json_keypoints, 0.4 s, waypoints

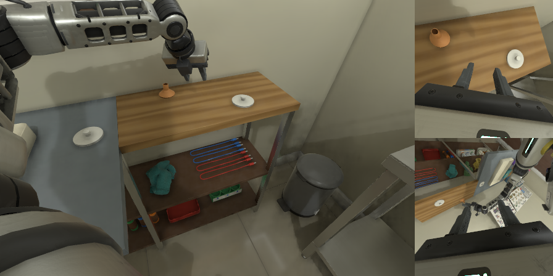R 420 -148 362, -29 82 -50, -86 0 50, 60. L 560 381 129, 54 12 -83, 38 -92 12, 44. Base. Head 33 43. Camera 109 45 393, 61 40 -68, 54 -84 0
{"right": {"points": [453.8, -246.0, 421.5, 454.0, -147.7, 342.0, 385.1, -147.4, 382.1]}, "left": {"points": [495.2, 366.5, 228.8, 572.2, 351.4, 132.6, 548.0, 409.8, 125.1]}, "base": [0.0, 0.0, 0.000], "head": [0.575, 0.752]}

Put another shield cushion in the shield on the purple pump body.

{"right": {"points": [453.9, -245.8, 421.5, 454.0, -147.5, 341.9, 385.1, -147.3, 382.0]}, "left": {"points": [529.5, 482.1, 191.8, 599.3, 510.9, 93.2, 552.0, 554.3, 93.3]}, "base": [-0.3, 0.0, 0.000]}
